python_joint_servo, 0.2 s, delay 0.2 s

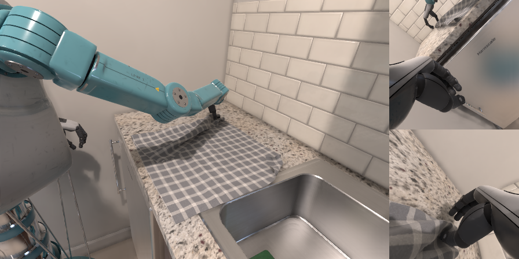R joints 52 33 -18 43 67 -43 -60, 674 -440 937, 35 -13 -93, 85 47 25, 35, tips 15 22 124, 21 72 125, 4 72 125. L joints 1 27 -44 126 13 -56 5, 307 32 861, 12 -13 -98, -66 73 -18, 10, tips 15 -34 124, 21 -59 125, 4 -60 125. Torso joints 376. Camera -243 -619 1324, 85 25 -46, 30 -95 5
right.servo_j([0.912, 0.580, -0.315, 0.747, 1.163, -0.749, -1.040])
right.gripper.move(0.035)
right.move_thumb(0.015, 0.022, 0.124)
right.move_index(0.021, 0.072, 0.125)
right.move_middle(0.004, 0.072, 0.125)
left.servo_j([0.015, 0.466, -0.774, 2.197, 0.224, -0.984, 0.088])
left.gripper.move(0.010)
left.move_thumb(0.015, -0.034, 0.124)
left.move_index(0.021, -0.059, 0.125)
left.move_middle(0.004, -0.060, 0.125)
torso.move(0.376)

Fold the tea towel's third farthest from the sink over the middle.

right.servo_j([0.918, 0.604, -0.322, 0.808, 1.135, -0.785, -0.973])
